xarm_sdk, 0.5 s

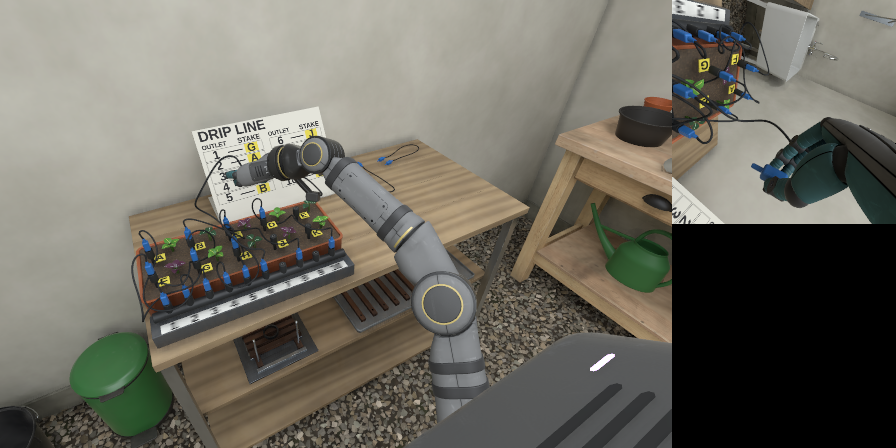R 670 149 1150, 89 7 -45, -8 100 0, 8, tips 13 28 104, 18 48 106, 3 50 105. Base. Camera -5 235 1544, 71 -32 -63, -40 -91 0
arm.set_servo_cartesian([670.0, 148.5, 1149.6, 179.4, 63.4, -176.1])
arm.set_gripper_position(84)
arm.move_thumb(12.7, 28.3, 104.3)
arm.move_index(17.9, 48.1, 105.6)
arm.move_middle(3.2, 49.6, 105.1)
base.move(0.0, 0.0, 0.0)

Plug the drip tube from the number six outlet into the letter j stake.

arm.set_servo_cartesian([664.5, 126.5, 1130.5, 179.4, 63.4, -176.1])
arm.set_gripper_position(0)
arm.move_thumb(15.3, 43.6, 99.2)
arm.move_index(16.6, 36.7, 101.5)
arm.move_middle(3.5, 45.1, 103.2)
